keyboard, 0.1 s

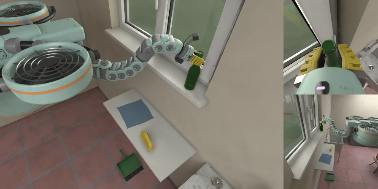R 285 435 676, 87 48 9, 10 0 -99, 29. Camera 1961, 1 71 70, 100 -2 0

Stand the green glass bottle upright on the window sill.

> f3 x24
